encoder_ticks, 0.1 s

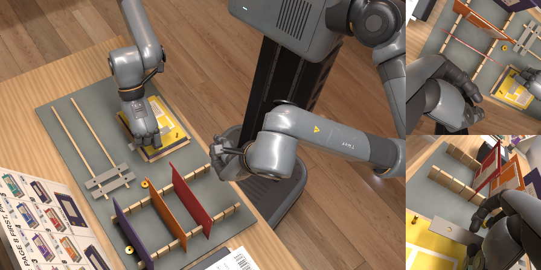R joints 19 66 -50 128 55 -45 -2, 437 -122 72, 0 0 -100, 47 88 0, 7, tips 17 29 108, 25 61 109, 6 45 64, -13 42 57. L joints 30 57 -23 125 99 -91 111, 432 85 257, -50 -79 -36, -34 -20 92, 5, tips 17 -36 124, 24 -58 124, 6 -58 124, -14 -58 121. Torso joints 730. Camera 903 357 1091, -47 -31 -83, -63 77 6
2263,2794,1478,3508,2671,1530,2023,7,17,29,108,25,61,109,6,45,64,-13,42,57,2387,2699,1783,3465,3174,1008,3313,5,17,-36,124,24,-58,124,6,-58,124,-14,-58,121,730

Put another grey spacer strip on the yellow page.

2226,2778,1462,3545,2587,1521,2074,0,19,41,103,24,50,103,6,45,64,-13,42,57,2388,2699,1782,3464,3173,1008,3313,5,17,-36,123,24,-57,124,6,-58,125,-14,-58,121,730
